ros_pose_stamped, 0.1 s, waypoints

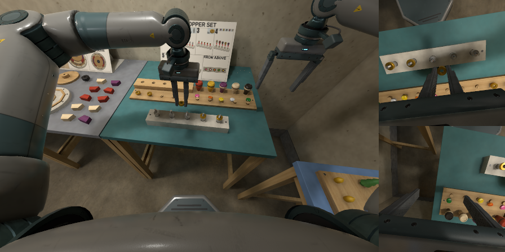R 567 -357 149, 0 1 -100, 13 99 1, 128. L 527 30 99, 1 0 -100, 13 99 0, 26. Base. Camera 129 -2 470, 59 0 -80, 0 -100 0
right_pose: {position: {x: 0.5667, y: -0.3566, z: 0.1486}, orientation: {x: 0.063, y: 0.998, z: 0.003, w: 0.002}}
right_gripper: {position: 0.1280}
left_pose: {position: {x: 0.5267, y: 0.0299, z: 0.0986}, orientation: {x: 0.067, y: 0.998, z: 0.002, w: 0.006}}
left_gripper: {position: 0.0260}
base: {forward: 0.0000, left: 0.0000, turn_left: 0.000}

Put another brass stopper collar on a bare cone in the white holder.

right_pose: {position: {x: 0.5665, y: -0.3563, z: 0.1484}, orientation: {x: 0.063, y: 0.998, z: 0.003, w: 0.002}}
left_pose: {position: {x: 0.4966, y: 0.0061, z: 0.0946}, orientation: {x: 0.064, y: 0.998, z: 0.001, w: -0.002}}
left_gripper: {position: 0.0000}
base: {forward: -0.0002, left: -0.0002, turn_left: 0.000}
